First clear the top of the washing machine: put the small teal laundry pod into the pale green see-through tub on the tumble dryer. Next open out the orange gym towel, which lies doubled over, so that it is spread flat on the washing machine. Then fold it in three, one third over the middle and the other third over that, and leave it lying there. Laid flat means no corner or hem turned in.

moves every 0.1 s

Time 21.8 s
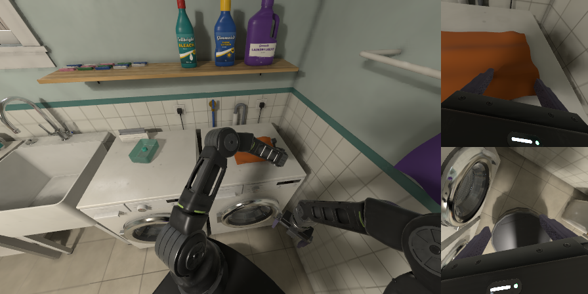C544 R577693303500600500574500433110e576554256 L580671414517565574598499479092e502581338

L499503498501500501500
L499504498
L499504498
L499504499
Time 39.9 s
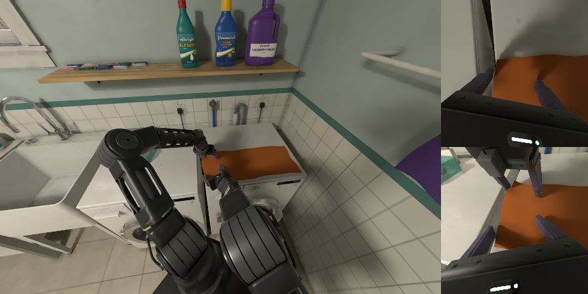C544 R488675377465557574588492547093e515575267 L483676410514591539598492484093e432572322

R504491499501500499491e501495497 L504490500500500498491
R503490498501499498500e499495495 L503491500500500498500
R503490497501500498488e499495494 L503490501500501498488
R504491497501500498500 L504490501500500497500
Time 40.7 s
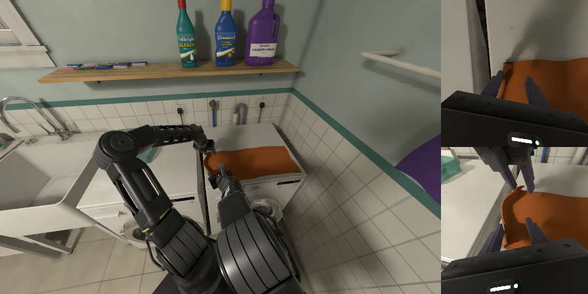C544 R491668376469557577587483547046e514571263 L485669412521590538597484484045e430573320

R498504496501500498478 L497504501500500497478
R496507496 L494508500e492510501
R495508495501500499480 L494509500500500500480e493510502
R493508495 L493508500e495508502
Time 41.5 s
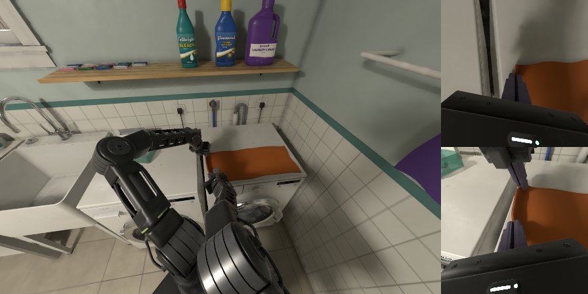C544 R486673373470556577586481547004e506575260 L480674413523590538597482484003e426578321

hold
hold
hold
R505492498497500503500 L504490500500500504500
R511481498495500507500 L511479502501500508500
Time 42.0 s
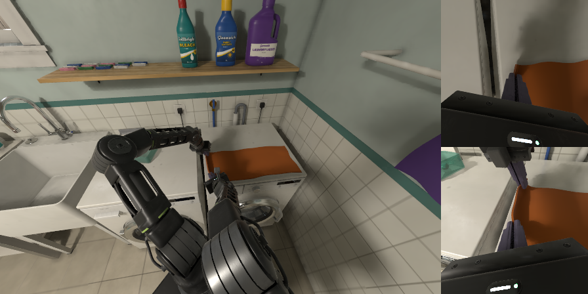C544 R488670373469557576587485547004e509574260 L481671413520590538597485483003e428576320

R520470500493500510500 L522468504502500512500
R526466501492500512500e566467513 L528464504502500514500e531481510
R534468503493500513500 L535467505503500514500e531490515
R539474504493500513500 L540473506503500514500e532498521
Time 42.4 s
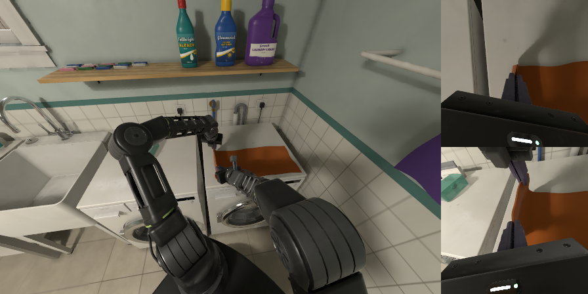C544 R500657374459558571588505546004e534560265 L494658416502591541598505483003e440569325

R544481505494499512500 L544481506503500514500e535506527
R546487505494499511500 L546487506503500513500
R547496505494499510500 L547495505502500511500
R547502505495500509500e529509508 L547501505502500510500e549514524
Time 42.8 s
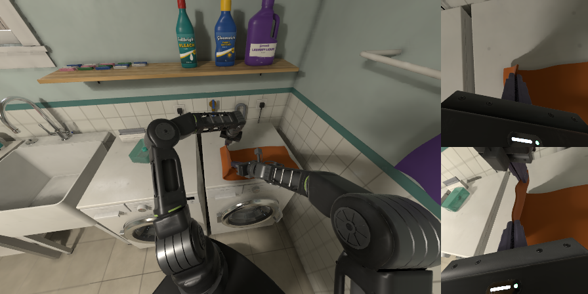C544 R520653377450557566586523545003e560560268 L514654418486590542596523483003e456574337

R546509504496500508500 L547508505503500509500e556511518
R546513504497499507500 L548511505503500508500e559511512
R545517504497499506500 L546516505502500506500e559513508
R543520503497500505500 L545519505502501505500e557516503
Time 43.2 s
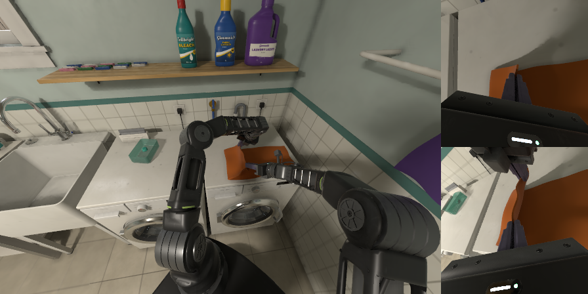C544 R539660380444555562583534544004e569566273 L534661421476587544593534485003e481579343

R541521503498501504500 L542520505502501504500e555519499
R538519503499500503500 L539518505502501503500e552521496
R533516502 L534514504503501502500e541521496
R529513502499500500500 L529511503503501500500
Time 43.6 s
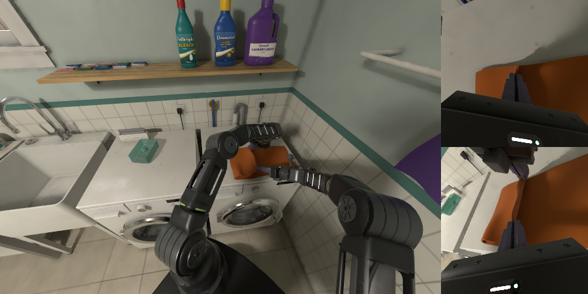C544 R555668382442553562582538544004e576575277 L550669423473585546591538485003e502588341

R524509502 L525509503503501500500
R520507501500500500500 L521508503503501500500
R512504499 L512504502
R504501499
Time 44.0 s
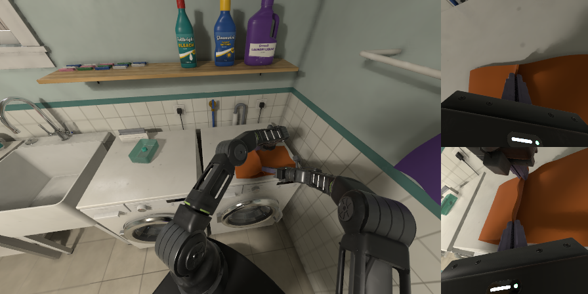C544 R562671383442553562582538543004e579580279 L557672424473584548591538485003e510595340

L499498500
L499499500501501500500
hold
hold
R499499498500500500517 L498498500501500500517
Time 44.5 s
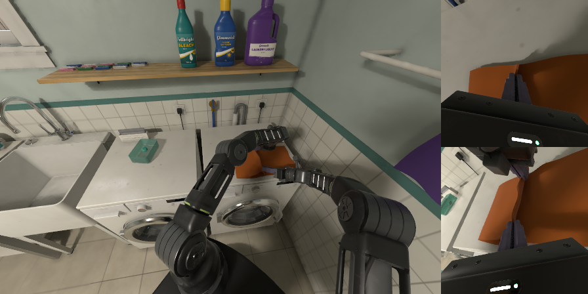C544 R563671383442553562582538543004e580580279 L558672424474584548591538484003e510595340

hold
hold
L499499500
hold
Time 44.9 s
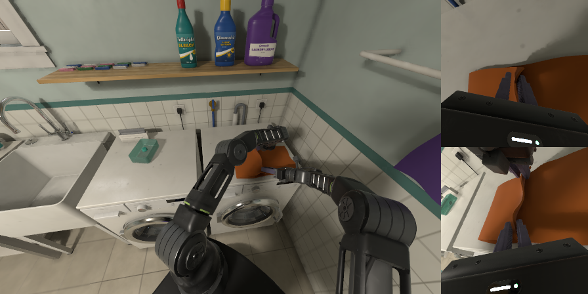C544 R563671383442553562582538543018e580580279 L557672425474583549591538485020e510595340

hold
R501498500500500499506 L501498499500500499506
R509494503503499494500 L509495499499500494500
R517489505506499489510 L518491499499501488510
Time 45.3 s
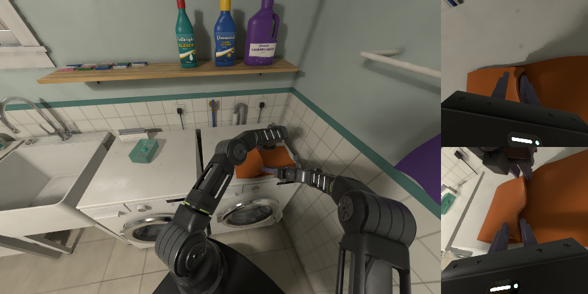C544 R564671383444555562583534544027e579580279 L559671425477584548593534485026e510594340

R518482505507500487500 L520483499498501485500
R515476504508500487514 L516476499498500484513
R506475502507500487500 L506476497497500485500
R494480499504500489516 L495480495497500488516
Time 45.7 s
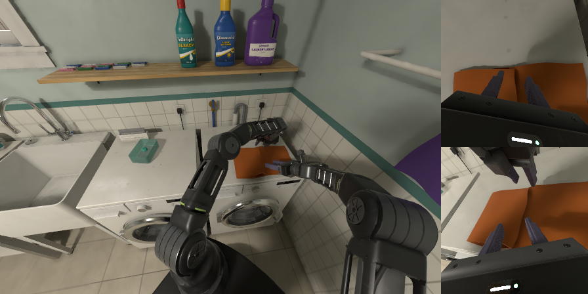C544 R570662386455557568587512547049e577572275 L565663424496589546598512483048e502587341

R478490495501500492500 L478490493498500492500
R465500492499500494516 L464500491498500495517
R458505491499500495500 L457505489497500497500e458481498
R459505491498500495511 L457505489497500497510e460484496
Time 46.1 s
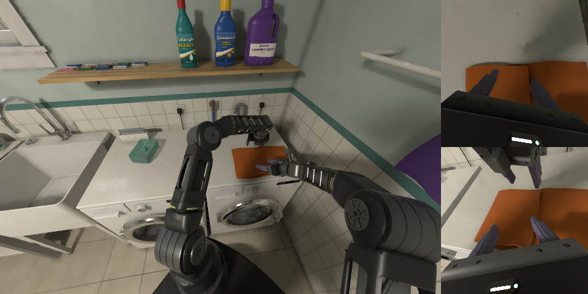C544 R559660384460561569588504547074e570565271 L555661422504590543599504483073e485577341

R466505491498500496500 L464505491e469488495
R475503493499500497500 L474503493498500499500
R488502496 L486501496
R496500498
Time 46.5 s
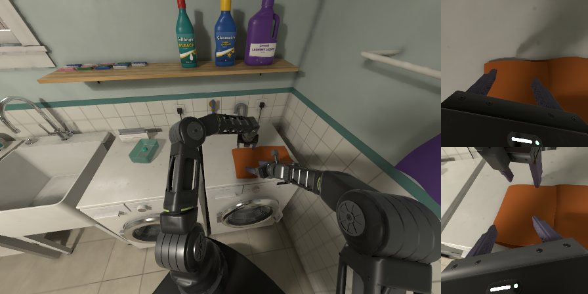C544 R546662381464565567588500547081e565563270 L540663419507591541599500483080e475572339

L500500498500500500500
hold
hold
R504507494501507500500 L501508498
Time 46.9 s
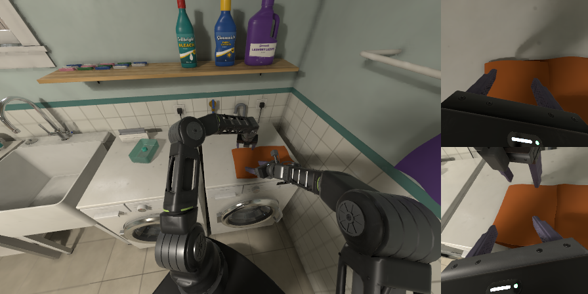C544 R546662381464565567588500547081e565563270 L540663418507591541599500483080e475572339

R507516489501514501500 L502516497
R509521486500515501500 L502519496500501500500
R508519487499513500500 L501516497
R505514492500508499500 L501514497
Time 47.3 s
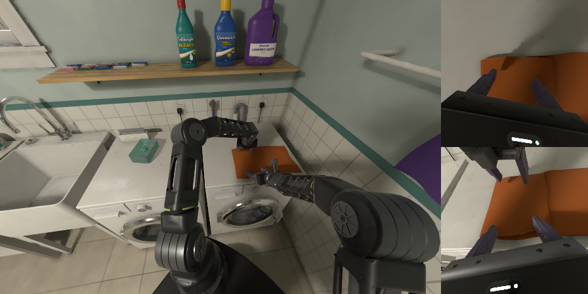C544 R549670376477564573596501529081e561562270 L541671418507591540598500482080e476575340

R502510497 L500511498
R499509498500501500500 L497508498500500500500
R493506498 L493506497
R481503496 L481503496
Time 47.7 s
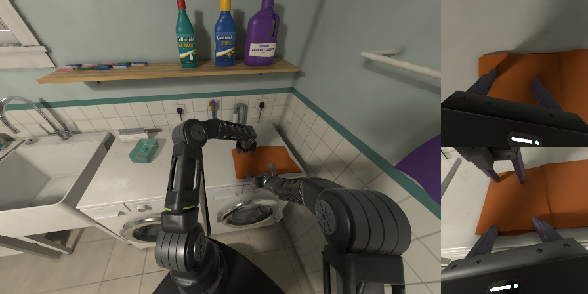C544 R548674375480564574596500526081e556564272 L539676417507591540598500482080e476576341

R471501495 L469500495
R466500494 L462500493
R465500494 L462500493
R465500494 L463500493
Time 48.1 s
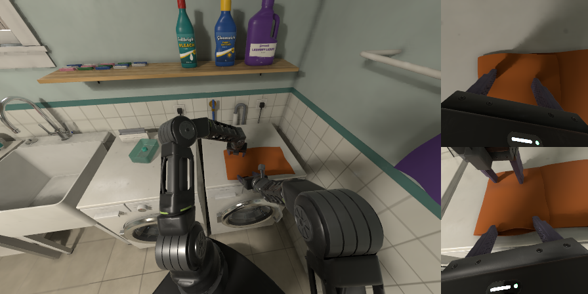C544 R535675374480564574597500526081e545564272 L525676415507591541598500482080e468570337

R465499494500500500497 L463500493
R465499493500500500496 L463500494
R465500493500500500509e470503492 L463500494e480493489
R468500495e473504492 L466500494
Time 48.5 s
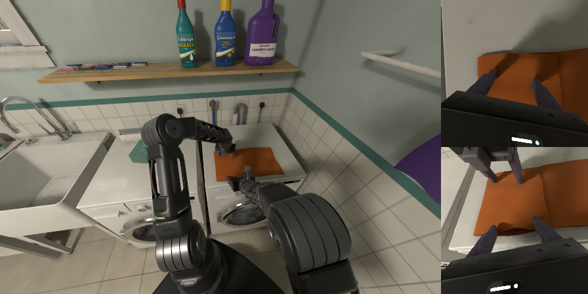C544 R519675371480564574597500526077e532564268 L509676413507591541598500482080e459565331

R473499496e479504494 L471500494
R485499497e489502496 L484499496
R495499498e497501499
Re501500501 L501500500
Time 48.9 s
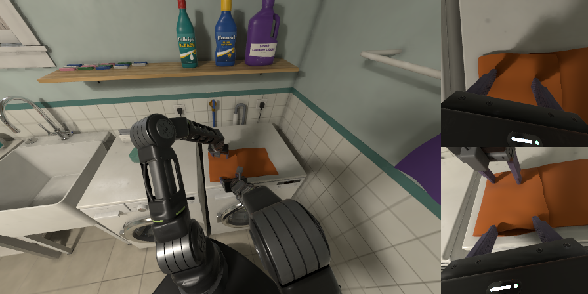C544 R512675370480564574597500526080e526565266 L501675411507591540598500482080e456564328

hold
R500500499
L500499499
hold
hold
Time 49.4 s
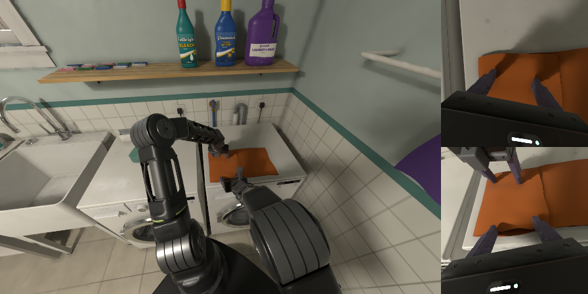C544 R512675370480564574597500526080e526565266 L501676411507591540598500482080e456564328

R500487499 L500488499
R502475499500500501500 L502476500
R509470500 L509470501
R518473503500500501505 L519472504501500501505
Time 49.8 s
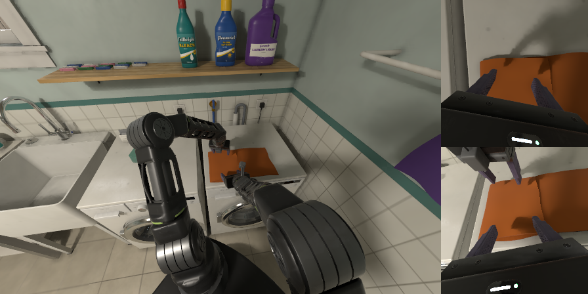C544 R515665371480564574597500526080e532560263 L503666412507591541598500483080e456561325

R528483506501501502500 L533482508
R538493508501501502507 L544492511502500501508
R543498509501501502500 L549498512502500501500
R544497510502501502503e534502508 L549498512503500501503
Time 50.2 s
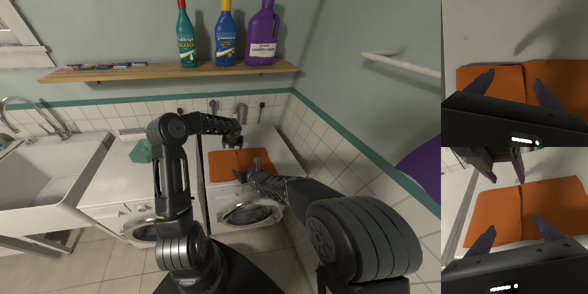C544 R531662375479562575597503524090e547558265 L522663417506590542598502483090e464565331

R543498509502501502500e533504507 L549497512503500501500
R543498508502501502503e536505506 L549497512503500501503
R544498509501501502500e538507504 L549498512503500501500
R544499509501501502503e538509503 L548498512503501501503
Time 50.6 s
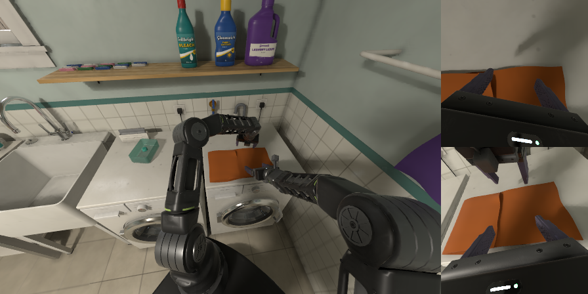C544 R550662379479560577597505523096e562559267 L544663423504589545598505483096e478573339

R543500508501501502500 L548499512503501501500
R542502508502501502503 L548501511503500501500
R540509507502501502500 L543509508503500501500
R536516505 L537515506503500501504
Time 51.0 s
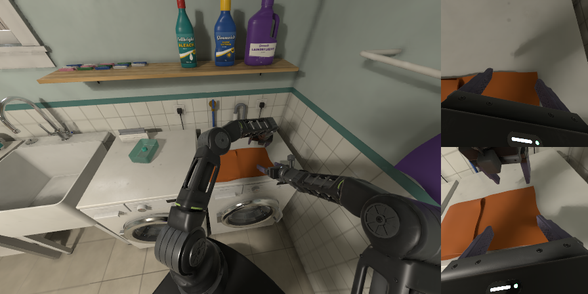C544 R568665383478558578597507522099e576565269 L563665428502588548598507483100e495585343

R528517503501501501500 L529516505503501500500
R521514502 L521514502503501500500
R511507500501501501500 L511508501
R504502499
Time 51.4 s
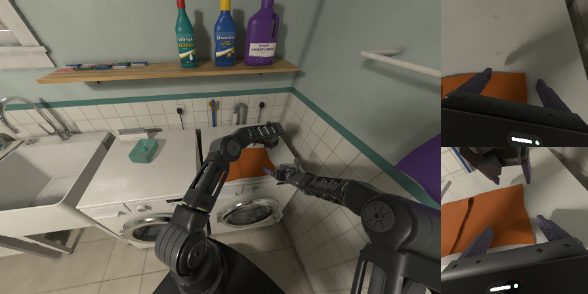C544 R576670384478557579597509521099e582570271 L571671429502586550598508482100e505593343

L499499499
hold
R499500499
R499504499500500499500 L500504498
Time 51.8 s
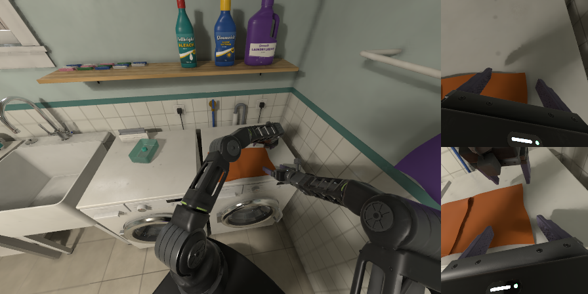C544 R576670384478557579598508520099e582571271 L571671429502586551598508482100e505593343

R499508498 L500508498
R499510498 L499510498
R498510498 L499510498e499508503
R498508499 L498508498
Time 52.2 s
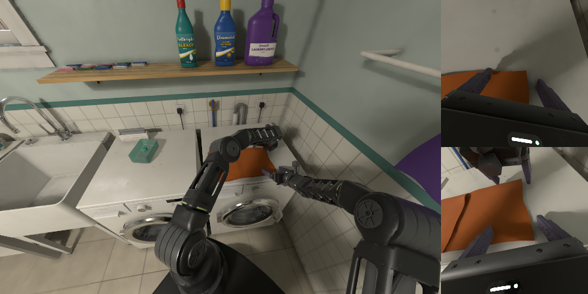C544 R575675384479557579598508520099e581572273 L571676429502586551598508482100e505595343

R497505499 L496506499
R495502498 L495502498
R492502497 L492502498
R489501497 L490501498
